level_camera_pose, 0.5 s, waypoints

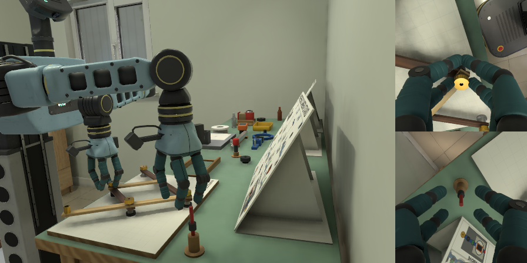R -42 212 484, 0 100 0, -54 0 84, 35, tips 19 -26 131, 19 26 131, -19 26 131, -19 -27 131. L -268 283 741, 1 100 0, -74 0 67, 0, tips 18 6 130, 19 -5 130, -19 -16 131, -19 17 131. Base. Camera 326, -1 20 98, 100 5 0
R490553371500600500446500584035t500500500i500500500m500500500r500500500 L433571435501600500426500567000t500500500i500500500m500500500r500500500 B500500500

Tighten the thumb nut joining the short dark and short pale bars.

L432571437500600500460500592000t500491497i500513494m500517493r500485494
